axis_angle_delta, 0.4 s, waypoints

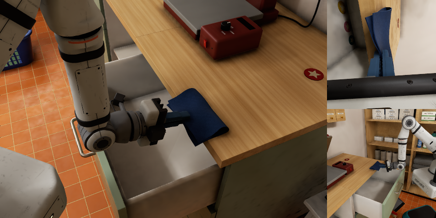R 347 455 259, 67 70 -26, 18 19 97, 3. Camera 477 -40 818, -24 65 -72, 94 35 0

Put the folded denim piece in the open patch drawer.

position: -1.8 0.1 4.3; rotation: -0.44 0.63 -0.64 26.6; gripper: 0.1
